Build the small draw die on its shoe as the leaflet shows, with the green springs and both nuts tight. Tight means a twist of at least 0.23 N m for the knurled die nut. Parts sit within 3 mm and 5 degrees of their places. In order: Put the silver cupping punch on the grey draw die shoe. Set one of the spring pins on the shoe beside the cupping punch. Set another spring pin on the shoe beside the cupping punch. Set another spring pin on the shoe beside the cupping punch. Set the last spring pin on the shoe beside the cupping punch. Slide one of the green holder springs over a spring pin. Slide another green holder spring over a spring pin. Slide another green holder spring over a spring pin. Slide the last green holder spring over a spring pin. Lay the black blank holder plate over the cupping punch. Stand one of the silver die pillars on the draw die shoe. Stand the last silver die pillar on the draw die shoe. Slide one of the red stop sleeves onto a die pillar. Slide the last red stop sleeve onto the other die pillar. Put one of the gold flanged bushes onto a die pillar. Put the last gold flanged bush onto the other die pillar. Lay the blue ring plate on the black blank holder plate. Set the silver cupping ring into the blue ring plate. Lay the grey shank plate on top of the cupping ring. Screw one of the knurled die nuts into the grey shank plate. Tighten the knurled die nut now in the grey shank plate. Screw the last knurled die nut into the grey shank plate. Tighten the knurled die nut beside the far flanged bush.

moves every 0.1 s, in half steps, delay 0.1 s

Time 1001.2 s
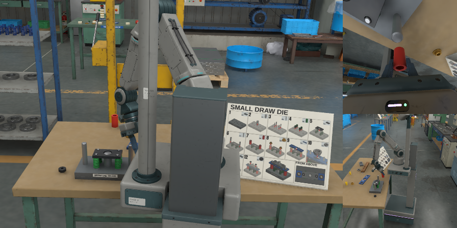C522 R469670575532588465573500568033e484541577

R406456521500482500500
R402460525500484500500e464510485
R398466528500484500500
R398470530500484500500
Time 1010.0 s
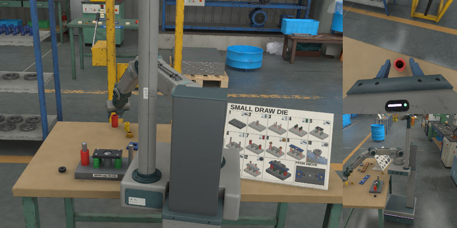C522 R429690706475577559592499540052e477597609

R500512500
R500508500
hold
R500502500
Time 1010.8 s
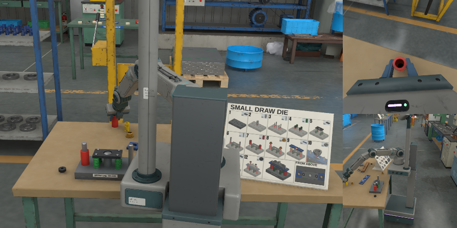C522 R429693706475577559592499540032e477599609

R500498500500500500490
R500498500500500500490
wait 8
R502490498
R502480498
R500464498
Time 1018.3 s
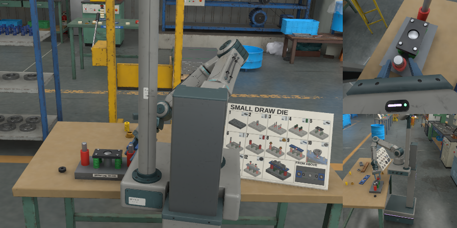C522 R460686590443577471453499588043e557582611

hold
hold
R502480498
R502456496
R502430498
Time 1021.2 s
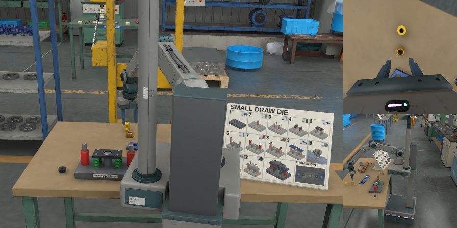C522 R452684674500600501591500541050e486581609

R500522504
R502510502
hold
hold
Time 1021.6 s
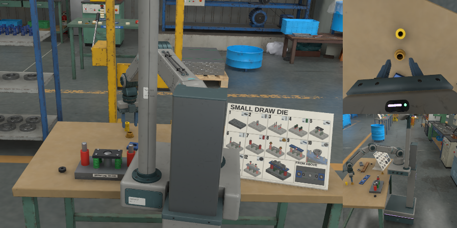C522 R451688675500600500592500540050e486584610

hold
R500514500
R500530500
R500538500
R500536500
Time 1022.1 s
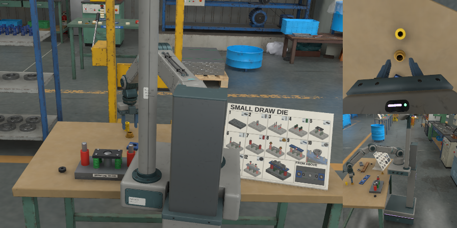C522 R451691675500600500592500540050e486586610

R502532498
R500526500
R500518502
R500510502
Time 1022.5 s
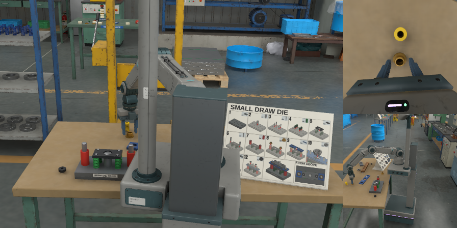C522 R451698675500600500592500540050e485591611

hold
R502502500
R500502500500500500460
R500500500500500500460
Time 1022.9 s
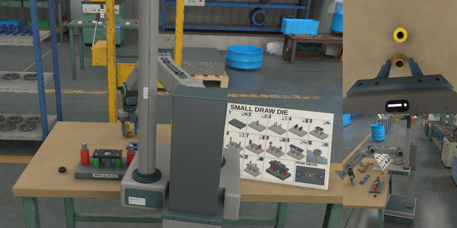C522 R451699675500600500592500540050e485592612

R500500500500500500460
R502500500500500500490
R500498500500500500490
R500498500500500500490
hold
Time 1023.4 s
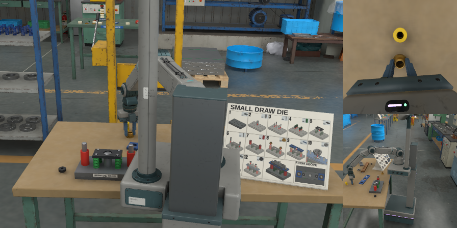C522 R451699675500600500592500540029e485592612

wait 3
R500490500
R500480500
R500466500
R500458498
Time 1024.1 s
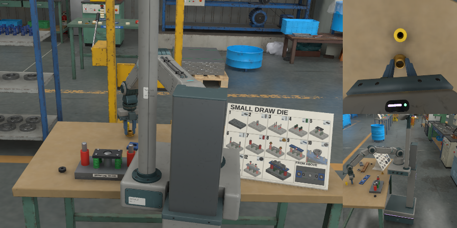C522 R451696675500600500592500540029e485589611

R498464500
R498476500
hold
R500496500
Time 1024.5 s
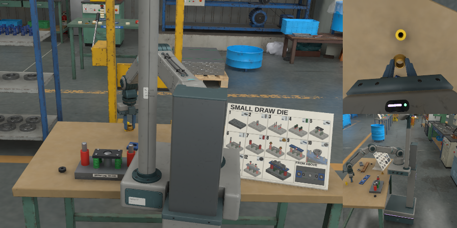C522 R451690675500600500592500540029e486586610

hold
hold
R495486486500496500500
R487472469500492500500
R474464440500486500500
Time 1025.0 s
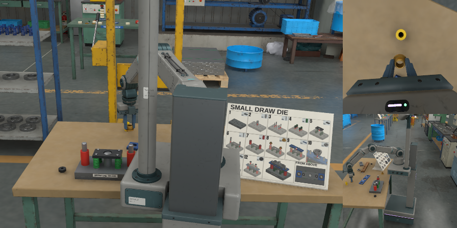C522 R450689674500600500591500542029e485582609

R466464415500482498500
R459466403500478498500
R459468403498478500500
R459468403498478500500
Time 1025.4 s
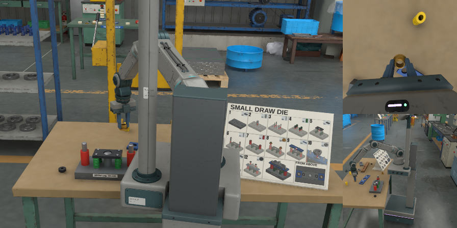C522 R444682659501600501585499552029e482570602

R457466404500478500500
R455462402500480500500
R459462401498480500500
R463462405498480500500
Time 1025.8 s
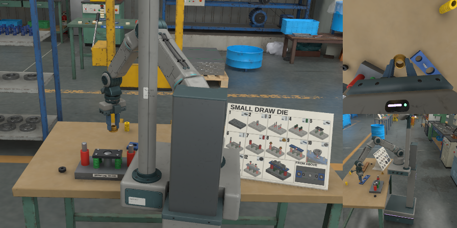C522 R434674635500600501575499566029e478555589

R463464407500482500500
R461468405500482500500
R459468405498482498500
R457466408498482498500
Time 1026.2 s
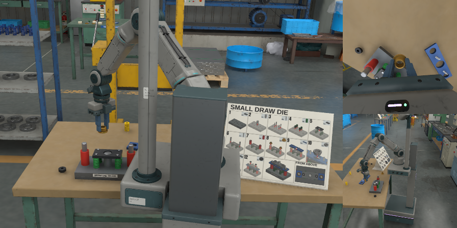C522 R426667615500600500565499576029e476547578

R457464410500482500500
R462468417500484500500
R469480431500488500500
R477502452498492500500
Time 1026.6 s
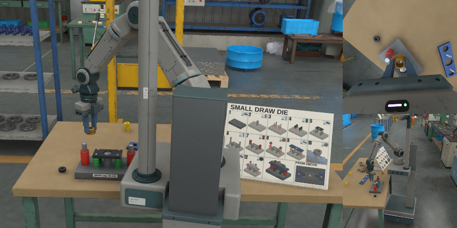C522 R418660597501600500555499583029e474542569

R483518469500492500500
R490522483
R497518492
R502510498
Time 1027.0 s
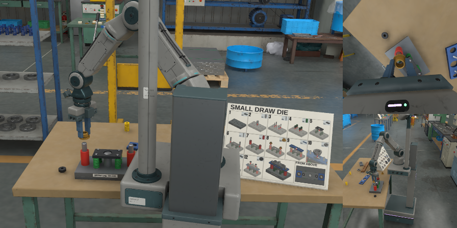C522 R415664591501600500552499586029e471544568

hold
hold
hold
R500506498
R498512498
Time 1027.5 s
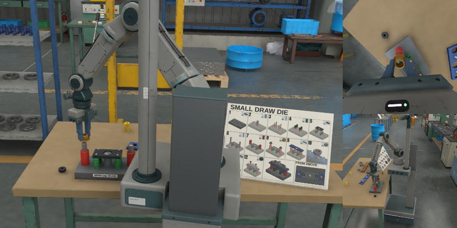C522 R415665591501600501552499586029e470544568

R498514498
R500512500
R502510500
R500510500
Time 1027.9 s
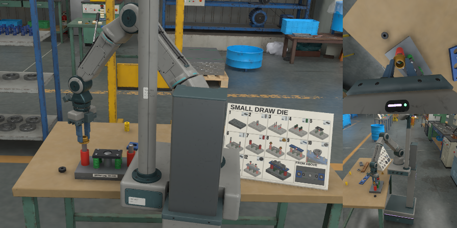C522 R415668591501600500552499586029e469545569

R498514500
R498518500
R500522500
R502526500
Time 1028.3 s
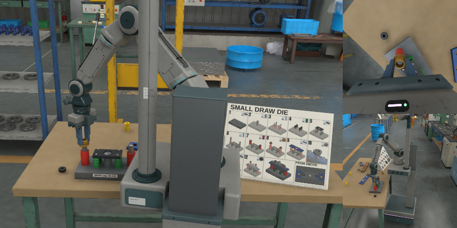C522 R415671591501600500552499586029e467548570

R500524500
R500518500
R500512500
R500510500
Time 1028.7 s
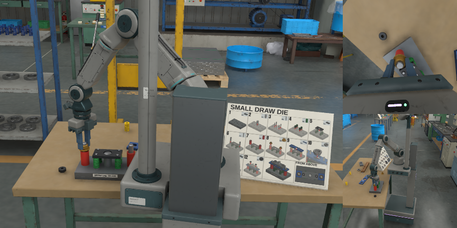C522 R415676591501600500552499586029e465550571

hold
hold
R500504500500500500515
R502504500500500500513
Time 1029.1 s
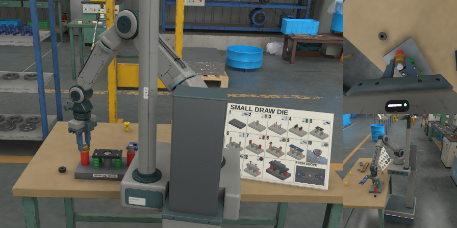C522 R415677591501600500552499586029e465550571

hold
R500500500
R500498500
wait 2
R502476500
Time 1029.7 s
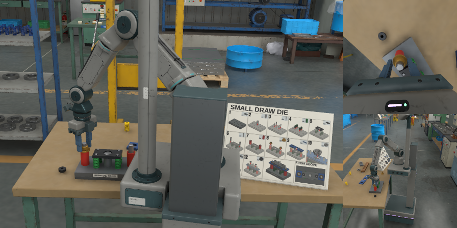C522 R415677591501600500552499586042e465551571

R502450502
R504434500498504500500
R512432497498508498500
R534444497498514496500
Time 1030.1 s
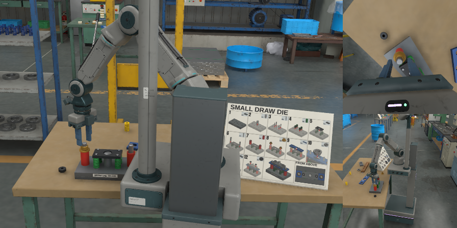C522 R415668591501600500553500585042e469546569

R558462497495518494500
R590482498493524493500
R614498497491530491508
R630508494491534491500
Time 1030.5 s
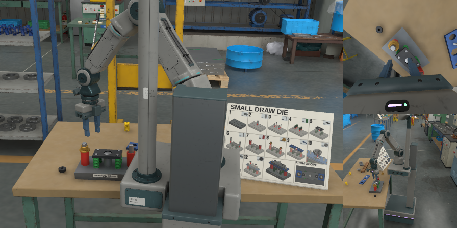C522 R430660590505600496565500576042e480536566

R634512493491534491500
R634514493489534491500
R632516496487536491500
R632516494487536491500
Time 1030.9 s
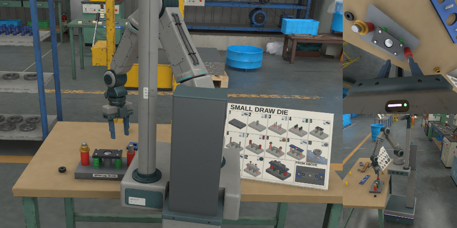C522 R457662589509599487582500557050e491532568

R632518490487536493500
R632522490487536493500
R632526494487536495500
R632530494487534495500
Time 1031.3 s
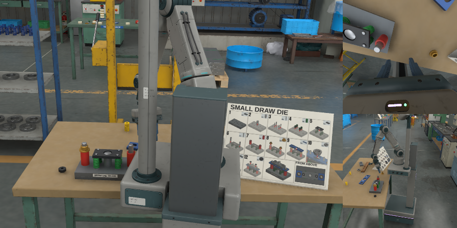C522 R485667588508597476594500533050e503531574

R632532492488534497500
R628534490488534497500
R618536491488532497500
R600540493490528499500
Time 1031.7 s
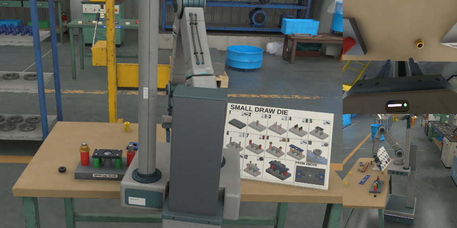C522 R509673587503594467599501511050e513534582

R580542496492524499500
R554544499494518499500
R530542501494514499500
R512534503
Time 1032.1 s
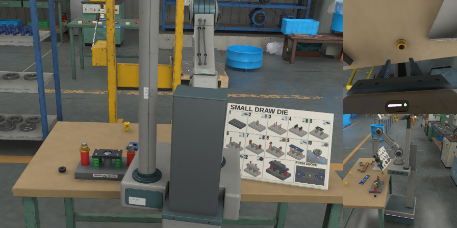C522 R526681586497592460600500493050e526543593

R504522504500502500500
R500510500
hold
R500500500
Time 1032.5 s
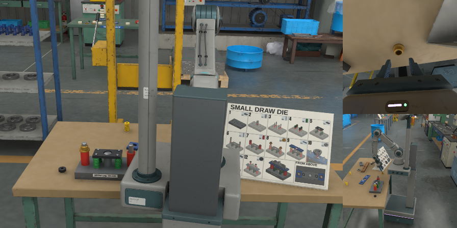C522 R528687586496591459599500490050e528548598

hold
hold
hold
R500514500
R498528500
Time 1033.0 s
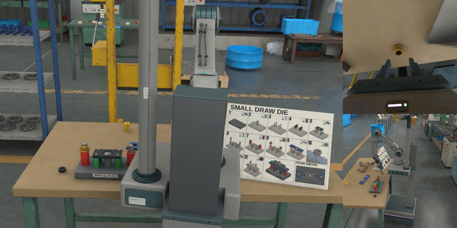C522 R528688586496591459599500490050e528548598

R498538500
R500538500
R500532500
R500526500
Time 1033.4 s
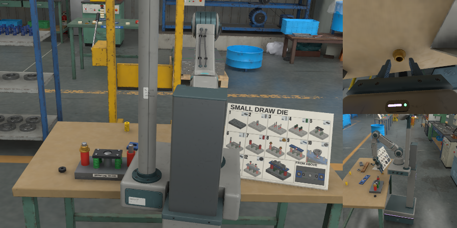C522 R528695586496591459599500490050e528555604

R500518500
R500510500
R500504500
hold
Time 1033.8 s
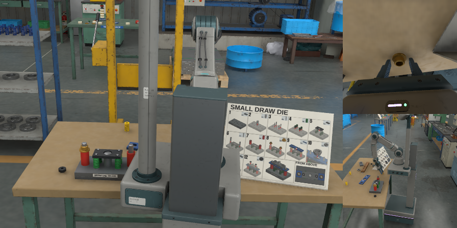C522 R527698586496591459599500490050e529558606

hold
R500500500500500500460
R500500500500500500460
R500500500500500500460
R500498500500500500490
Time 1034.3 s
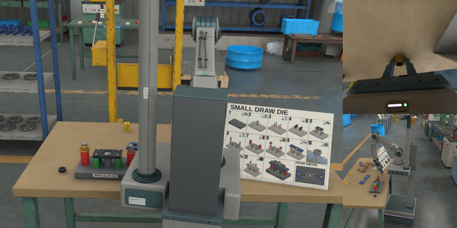C522 R527698586496591459599500490028e529558606

R500498500500500500490
R500500500500500500490
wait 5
R500492498
R498482498
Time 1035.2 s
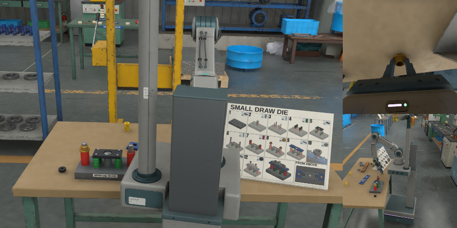C522 R527698586496591459599500490028e529558606

R498468500
R500460502
R502466504
R502476502
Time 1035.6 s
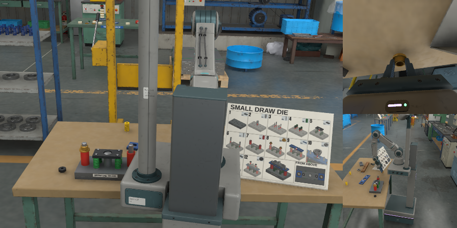C522 R527691587496591459599500490028e528551601

R500488502
hold
R500500500
hold
hold
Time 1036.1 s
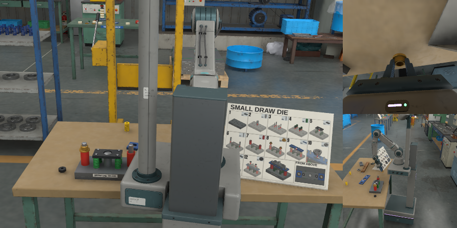C522 R527689587496591459599500490028e528550599

hold
R500500500
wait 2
R490488501500494500500e479490492
R478476502500488500500
R460468502500478500500
R446466501500468500500
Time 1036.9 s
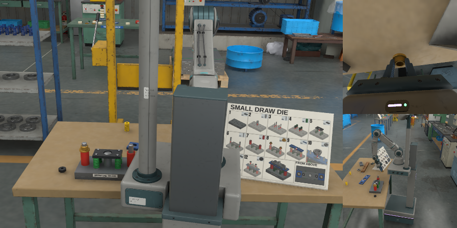C522 R525687587497591459600500494028e524548598

R436468500500464500500
R430472499500462500500
R424472499500462500500
R420468500500462500500
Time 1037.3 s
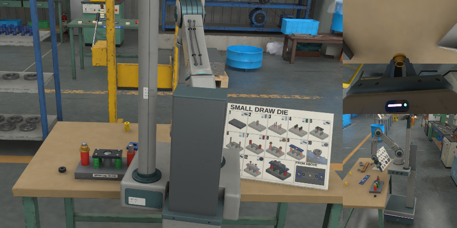C522 R511680587509591460597500522028e507541589

R412460502500462500500
R406456505500464500500
R400458507500466500500
R398462508500470500500
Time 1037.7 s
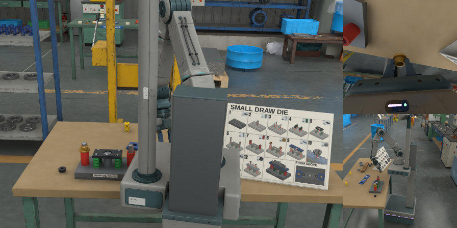C522 R494672587519591464589500545028e499538582

R400462507498474500500
R406460507498476502500
R418464506500480502500
R430472503500486500500
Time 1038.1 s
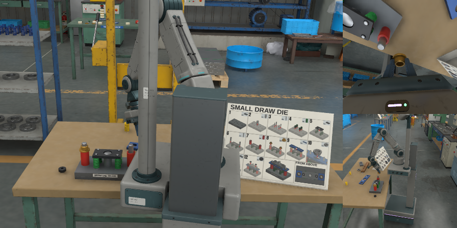C522 R471663589526591468577500564028e489536575

R448492503500490500500
R464510503500492500500
R482518502
R494514501
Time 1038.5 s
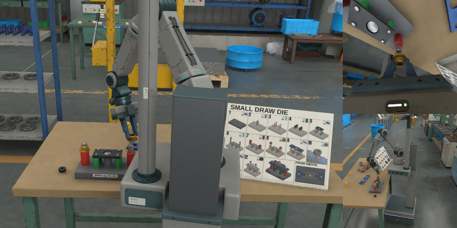C522 R462662589528591470572500569028e486538575

R502508500
hold
R500500500
hold
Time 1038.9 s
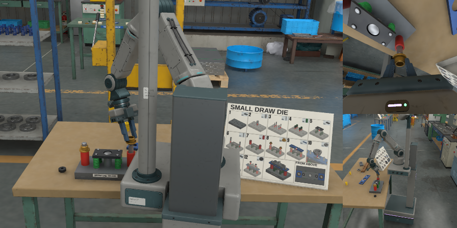C522 R461664589528591471572500569028e484540576

R500500500
R500504502
R500510502
R500512502
R500510500
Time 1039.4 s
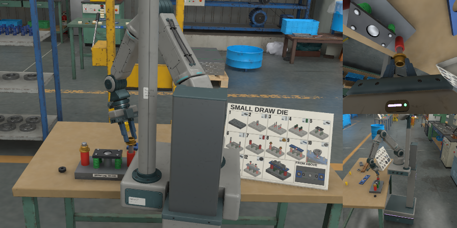C522 R461666590528591471572500569028e484541577

R500508500
R502510500
R502516500
R500520500
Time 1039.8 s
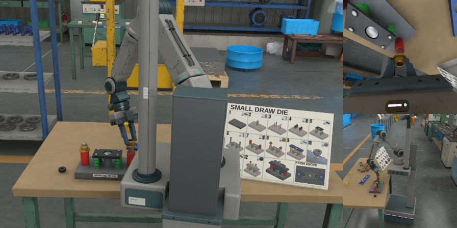C522 R461668590528591471572500569028e483542578

R500524500
R502524502
R502522502
R500518500
